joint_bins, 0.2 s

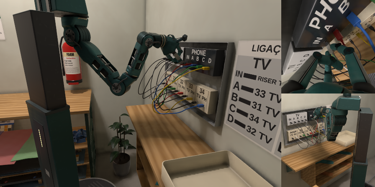R joints 70 38 119 47 -76 163, 406 -442 398, 67 -32 -67, -61 28 -74, 24, tips 0 30 106, 14 8 154, -13 8 154. Torso joints 734. Base. Camera -421 -826 493, 75 60 -30, 63 -78 1

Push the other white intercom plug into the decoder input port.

127 129 125 127 129 127 16 128 128 128 128 128 128 128 128 128 128 128 128 128
